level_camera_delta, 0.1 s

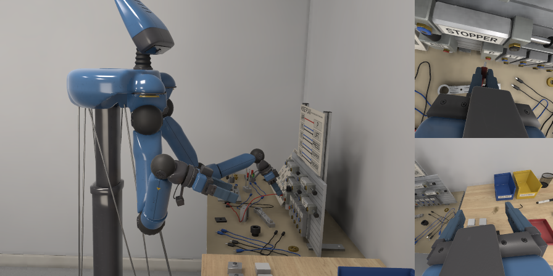R 82 383 1238, 92 37 12, 13 0 -99, 94. L 387 627 2061, 55 84 0, 0 0 -100, 14. Base. Camera 785, 1 17 99, 100 -3 0

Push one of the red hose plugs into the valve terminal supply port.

R500500500 L501509499500500500486 B500500500
